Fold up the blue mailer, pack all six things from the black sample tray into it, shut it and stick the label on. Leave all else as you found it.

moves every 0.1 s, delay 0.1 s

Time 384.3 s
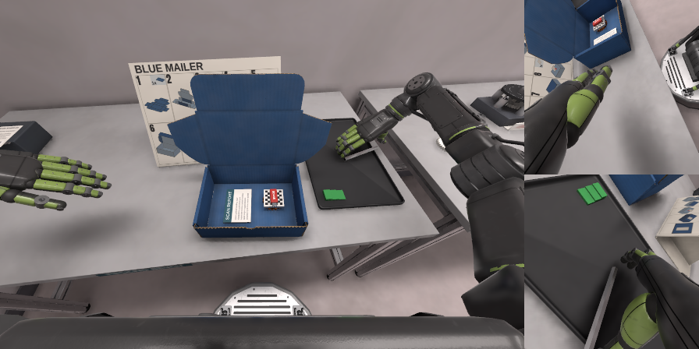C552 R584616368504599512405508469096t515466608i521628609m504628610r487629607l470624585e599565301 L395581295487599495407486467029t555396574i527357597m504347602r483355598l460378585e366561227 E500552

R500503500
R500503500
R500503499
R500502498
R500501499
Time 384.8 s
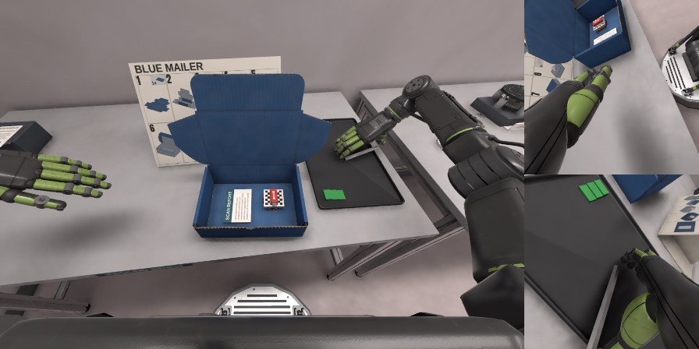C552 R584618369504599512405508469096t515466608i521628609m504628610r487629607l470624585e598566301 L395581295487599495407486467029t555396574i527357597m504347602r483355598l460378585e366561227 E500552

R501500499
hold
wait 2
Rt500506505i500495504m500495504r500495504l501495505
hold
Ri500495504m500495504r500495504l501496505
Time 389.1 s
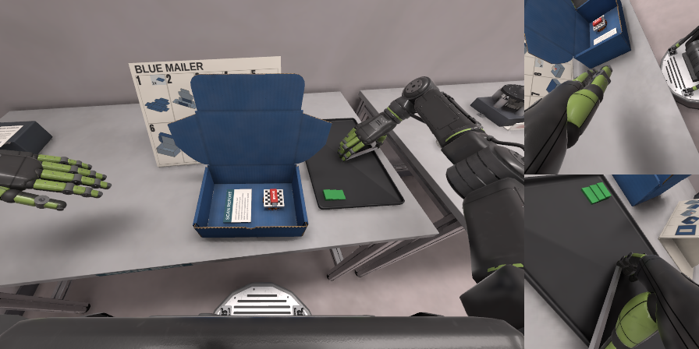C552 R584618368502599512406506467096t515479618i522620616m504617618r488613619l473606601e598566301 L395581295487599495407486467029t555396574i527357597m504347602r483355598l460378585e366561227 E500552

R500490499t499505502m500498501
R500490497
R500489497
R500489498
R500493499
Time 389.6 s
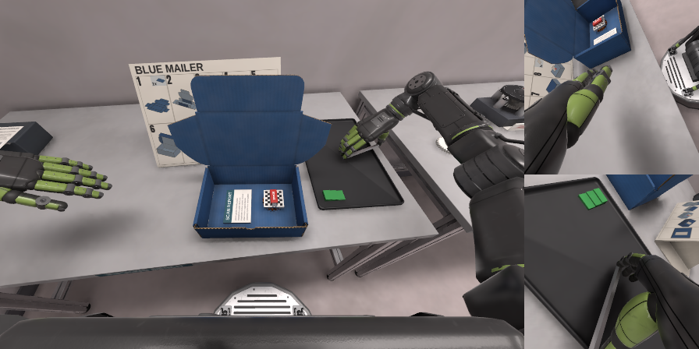C552 R583615367503599512406507467096t514479618i521620616m504614620r488612619l473606601e600564300 L395582295487599495407486467029t555396574i527357597m504347602r483355598l460378585e366561227 E500552

hold
hold
R501495492500501500500
R501490485500503501500t501504501
R500486478500505501500
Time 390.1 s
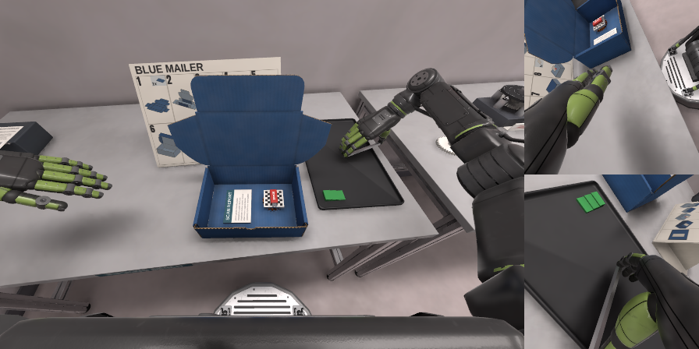C552 R583612366503599512406507467096t514479618i521620616m504614620r488612619l473606601e602564299 L395582295487599495407486467029t555396574i527357597m504347602r483355598l460378585e366561226 E500552

R497484473500506502500
R494485469499506502500
R491486466499507502500e527497468
R487489465499507502500
R484490464500506502500
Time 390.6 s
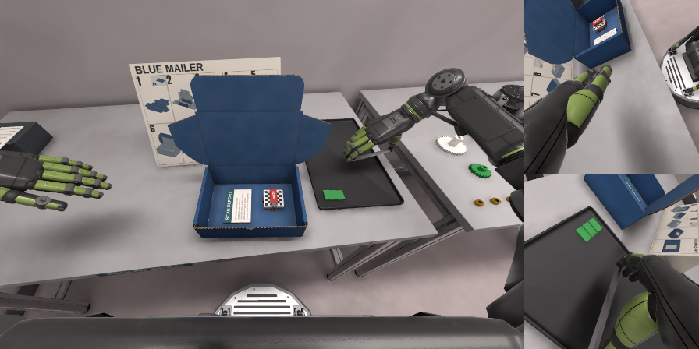C552 R580605352502599511403505478096t515479618i521620616m504614620r488612619l473607601e616564284 L395581295487599495407486467029t555396574i527357597m504347602r483355598l460378585e365561227 E500552

R481491466500506502500
R480492467499506502500
R481490469499505502500
R481488470500505502500
R479487471500505502500
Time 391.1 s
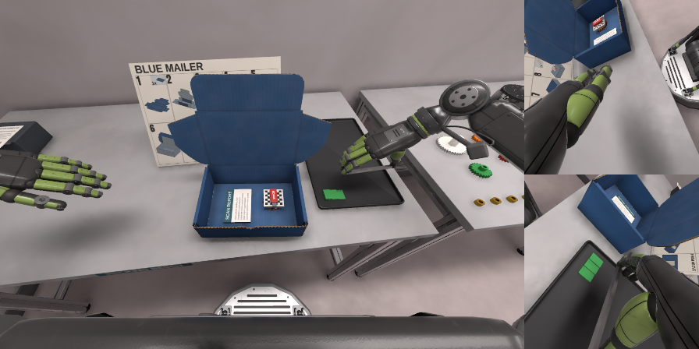C552 R569599332501599511401502490096t515479618i521620616m504614620r488612619l473607601e626561267 L395581295487599495407486467029t555396574i527357597m504347602r483355598l460378585e365561227 E500552

R477487472499504501500
R474489475499504501500
R470491478500504501500t498503501i500488505
R466493483500504501500e498497506
R464495488500503501500
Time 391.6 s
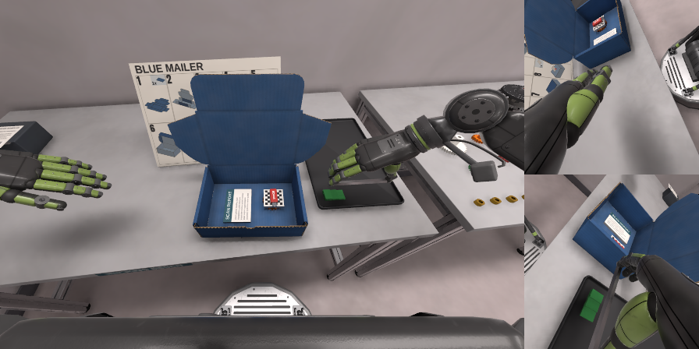C552 R556594319501599511400501498096t515479618i522620616m504614620r488612619l473607600e628559263 L395581295487599495407486467029t555396574i527357597m504347602r483355598l460378585e365561227 E500552

R463497491500502501500
R463497492500502501500
R462497493500502501500
R462498494500502501500t501504501i499488505
R462498496500502500500e481503532
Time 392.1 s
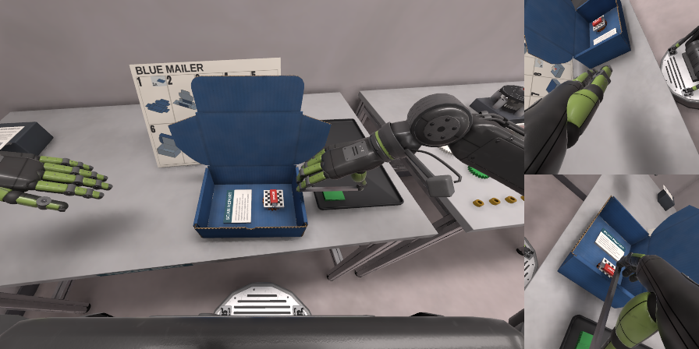C552 R536593314500599511400500503096t514479618i522619616m504614620r488612619l473607600e623562275 L395582295487599495407486467029t555396574i527357597m504347602r483355598l460378585e366561227 E500552

R462498497
R462499497
R462499497500500501500t499503501i499489505
R462499496
R462499496
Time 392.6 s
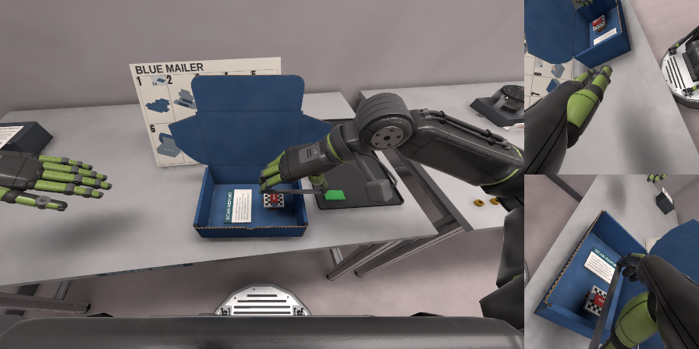C552 R514592312501599510400500504096t515479618i522620616m504614620r488612619l473607600e609564293 L395582295487599495407486467029t555396574i527357597m504347602r483355598l460378585e366561227 E500552

R462500497
R463502498
R465509497t500502501i499490504m500501500
R468516495e471507514
R477526495
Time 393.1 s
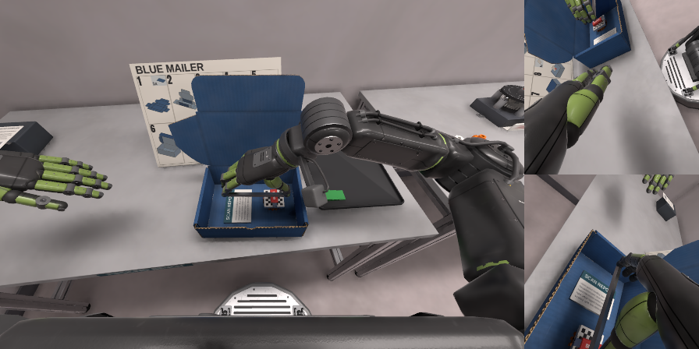C552 R492595310501600510400500504096t515478617i522619616m504614620r488612619l473608600e587566308 L395582295487599495407486467029t555396574i527357597m504347602r483355598l460378585e366561227 E500552

R487533497
R496534498
R501531499
R502526500
R501518500
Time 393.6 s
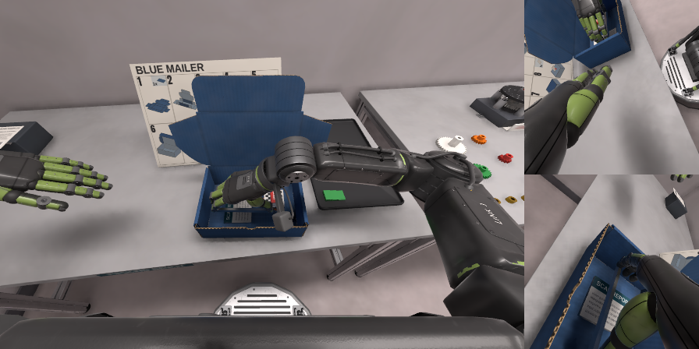C552 R486611309500599510400500504096t515478617i522619616m504614620r488612619l472608600e585575306 L395582295487599495407486467029t555396574i527357597m504347602r483355598l460378585e366561227 E500552

R501510500
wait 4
Rt499504501i499490504
hold
R502498500
hold
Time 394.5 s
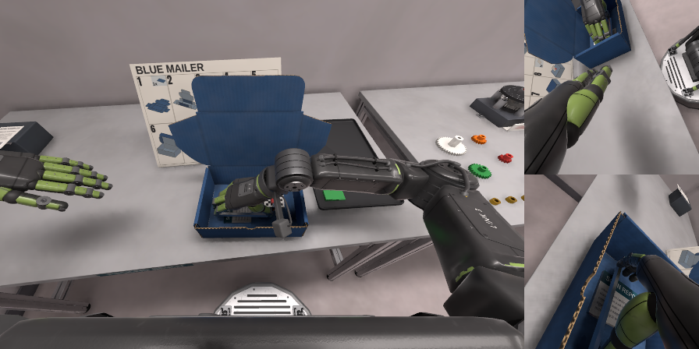C552 R486617310500599510400500504096t515478617i521619616m504614620r488612619l472608600e586578305 L395582295487599495407486467029t555396574i527357597m504347602r483355598l460378585e366561227 E500552

R501499499
hold
hold
R501500500
R501501500
R501502500
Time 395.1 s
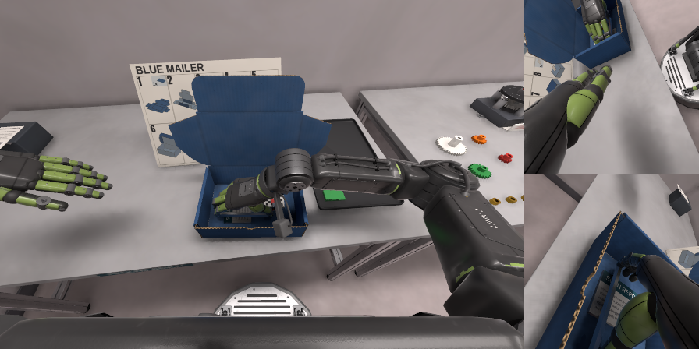C552 R487617310500599510400500504096t515479618i521619616m504614620r488612619l472608600e586578305 L395582295487599495407486467029t555396574i527357597m504347602r483355598l460378585e366561227 E500552

R501502500
R501501500
R501501500
R501502500
hold
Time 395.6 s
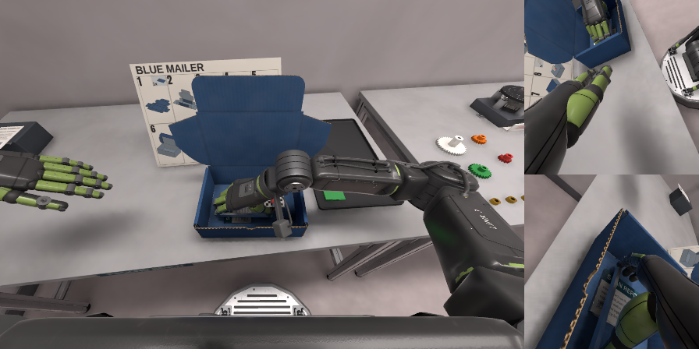C552 R487618310500599510400500504096t515479618i521619616m504614620r488612619l472608600e586579305 L395582295487599495407486467029t555396574i527357597m504347602r483355598l460378585e366561227 E500552

R501501499
R501502499
R501503500
R501498500
hold
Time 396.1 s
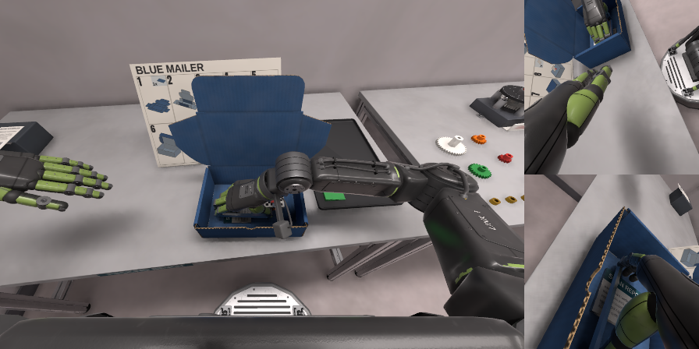C552 R487619310499599510400499504096t515479618i521620616m504614620r488612619l472608600e586580304 L395582295487599495407486467029t555396574i527357597m504347602r483355598l460378585e366561227 E500552

Ri501488505
hold
hold
hold
Rt497502501i499495503
Rt501500500i499500500l500501500
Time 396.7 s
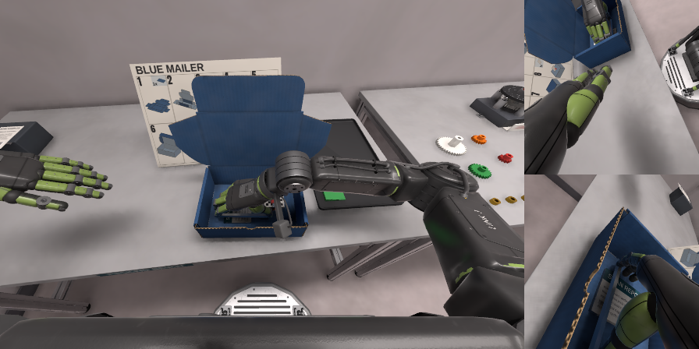C552 R487618310500599510400500504096t515479618i523619616m504614620r488612619l472608600e586579304 L395582295487599495407486467029t555396574i527357597m504347602r483355598l460378585e366561227 E500552

Rt501498499i500502498m500502498r500502499l500502498
Rt503496498i500504497m500505497r500505497l500504497
Rt504492495i500505495m500508495r500508494l500510491
Rt498493496i499504497r500507494l499511490
Rt498496497i499500500m500504497r500507494l499507493
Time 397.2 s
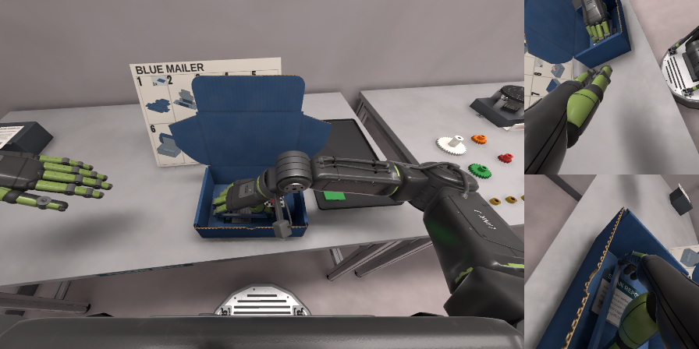C552 R487618310500599510400500504096t517473615i522624613m504619617r488617616l472614595e586579304 L395582295487599495407486467029t555396574i527357597m504347602r483355598l460378585e366561227 E500552

Rl499504496
Ri500498501r500503498
hold
R501490499i500499500m500501500
R501473498
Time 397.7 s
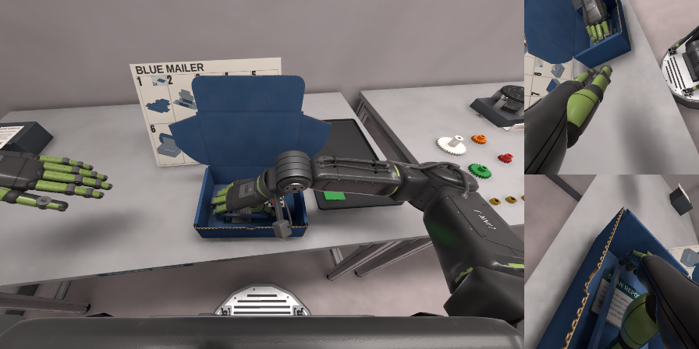C552 R487618310500599510400500504096t515470612i521624612m504623614r488624610l471619590e586579304 L395582295487599495407486467029t555396574i527357597m504347602r483355598l460378585e366561227 E500552

R504462499499501500500
R508460500498502500500
R514463502498502500500
R522467505498503500500
R521476505
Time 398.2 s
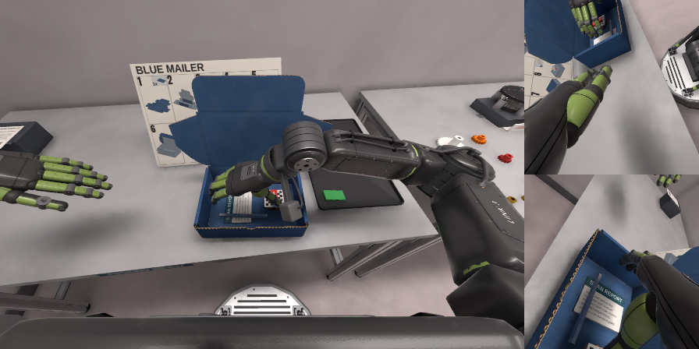C552 R491599310500600508400500507096t515470612i521623613m504624614r488624610l471619590e590568306 L395582295487599495407486467029t555396574i527357597m504347602r483355598l460378585e366561227 E500552

R511489503
R503497501
hold
hold
hold
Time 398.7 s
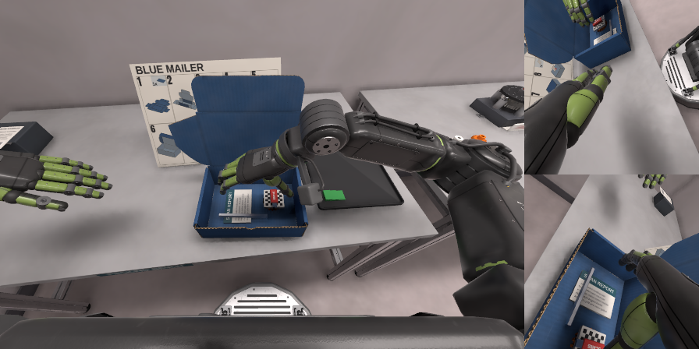C552 R495595312500600507400500509096t515470612i521623613m504624614r488624610l471619590e592566305 L395582295487599495407486467029t555396574i527357597m504347602r483355598l460378585e366561227 E500552

hold
R502500499
hold
hold
hold
R508499501499503500500t500507505i500489508m500488509r500488508l501488510
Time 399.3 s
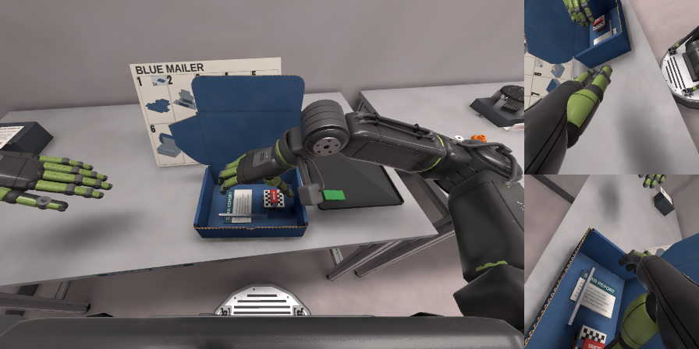C552 R495595312500600507400500509096t515470612i521623613m504624614r488624610l471619590e592566305 L395582295487599495407486467029t555396574i527357597m504347602r483355598l460378585e366561227 E500552

R516497503499507500500t500512507
R525495504499510500500i500488508m500487508r500488508l500488509
R532494506499513500500t500507504i500488507m500486505r500489505l500488507
R536494507499515501500t500504502i500488505m500487503r500489504l500490505
R537495506499516501500t500504502i500488503m500489501r500490502l500489505
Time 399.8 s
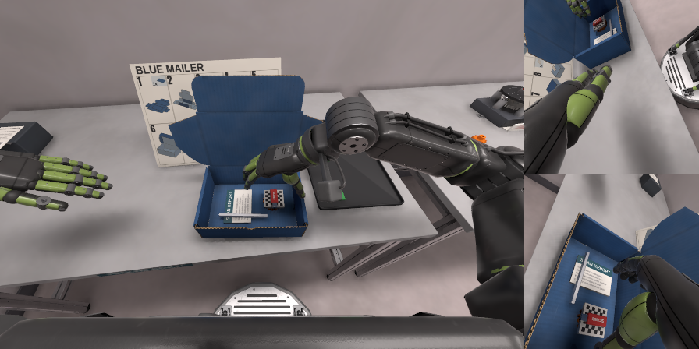C552 R507593314501600505403500526096t515482620i521607623m504606625r488608620l473599605e601565300 L395582295487599495407486467029t555396574i527357597m504347602r483355598l460378585e366561227 E500552

R536496505498517500500t500508503i500492501m500488500r500486501l500488503
R534497505498517499500t500511504i500487500m500488500r500488500l500487501
R532498505498517499500t500510503i500488500m500488500r500488500l500489500
R530500505498516499500t500508501i500488500m500488500r500488500l500497500
R529501505498516499500t500512500i500488500m500488500r500488500l500497500
